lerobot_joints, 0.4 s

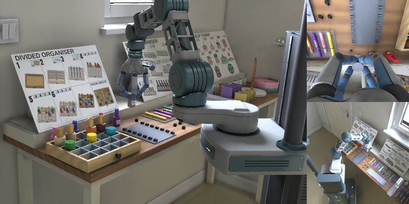R joints 4 65 28 93 0 58 -67, 376 -403 134, 0 -1 -100, 100 -4 1, 27, tips 0 -16 156, 16 0 156, 0 30 157, -30 0 157. Torso joints 589. Base. Camera 512 1222 589, -13 -95 -29, -99 12 5
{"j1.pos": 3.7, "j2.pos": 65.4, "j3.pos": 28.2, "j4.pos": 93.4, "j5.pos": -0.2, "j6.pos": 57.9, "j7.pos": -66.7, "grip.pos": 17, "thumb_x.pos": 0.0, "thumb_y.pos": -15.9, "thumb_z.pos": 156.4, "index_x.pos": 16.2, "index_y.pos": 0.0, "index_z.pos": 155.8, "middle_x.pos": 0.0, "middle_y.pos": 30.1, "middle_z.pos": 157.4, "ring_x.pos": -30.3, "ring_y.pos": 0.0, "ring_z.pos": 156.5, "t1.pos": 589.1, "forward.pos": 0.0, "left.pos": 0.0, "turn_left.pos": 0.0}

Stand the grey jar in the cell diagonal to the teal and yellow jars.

{"j1.pos": -7.5, "j2.pos": 68.3, "j3.pos": 20.6, "j4.pos": 105.4, "j5.pos": 0.0, "j6.pos": 53.8, "j7.pos": -55.5, "grip.pos": 8, "thumb_x.pos": 0.0, "thumb_y.pos": -6.2, "thumb_z.pos": 152.0, "index_x.pos": 4.4, "index_y.pos": 0.0, "index_z.pos": 150.4, "middle_x.pos": 0.0, "middle_y.pos": 11.6, "middle_z.pos": 149.8, "ring_x.pos": -15.4, "ring_y.pos": 0.0, "ring_z.pos": 151.0, "t1.pos": 589.2, "forward.pos": 0.0, "left.pos": 0.0, "turn_left.pos": 0.0}
